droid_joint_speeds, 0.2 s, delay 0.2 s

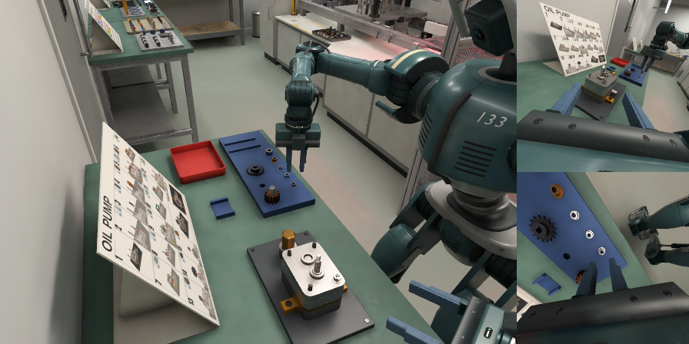R joints 93 69 -89 130 -88 91 -6, 347 -257 92, 2 0 -100, -92 39 -1, 23. L joints 63 92 -88 123 8 32 -119, 395 219 138, 45 -88 -13, -89 -45 -1, 75. Torso joints 369. Base. Camera 725 446 631, -29 -76 -57, -93 37 -2

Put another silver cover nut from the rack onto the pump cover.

[-0.07, 0.00, -0.04, 0.00, -0.09, -0.07, 0.00, 0.79, 0.00, 0.00, 0.00, 0.00, 0.00, 0.00, 0.00, 0.32, 0.000, 0.000, 0.000, 0.00]
